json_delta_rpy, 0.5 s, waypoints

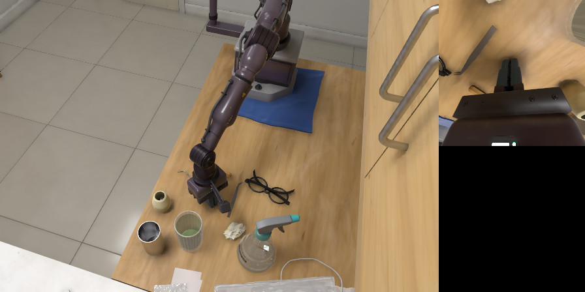R 548 -34 15, 10 14 -98, 82 -58 0, 3. Camera 950 95 845, -57 -16 -81, -29 96 2

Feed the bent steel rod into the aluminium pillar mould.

{"arm": {"position": {"x": 1.6, "y": -0.3, "z": 24.1}, "rotation": {"roll": 0.9, "pitch": -1.6, "yaw": -1.0}, "grip": 0.01}}
